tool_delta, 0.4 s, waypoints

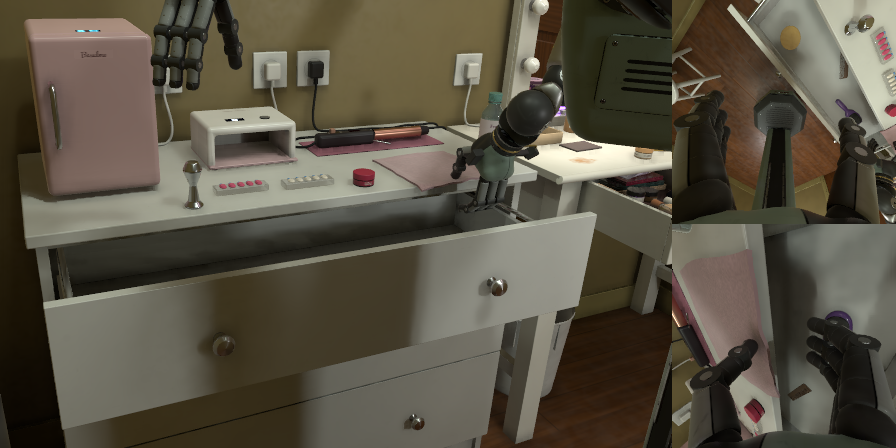R 274 437 1232, -28 80 54, 37 61 -70, 57, tips 0 -40 145, 23 34 147, 0 34 147, -23 34 147. L -159 151 863, 0 100 0, 34 0 94, 126, tips 0 76 145, 23 -74 147, 0 -74 147, -23 -74 147. Camera 624, 2 39 92, 100 -4 0

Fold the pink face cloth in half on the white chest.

R501475497499500500492t500506499i500500500m500500500r500500500 L500501500500500500500
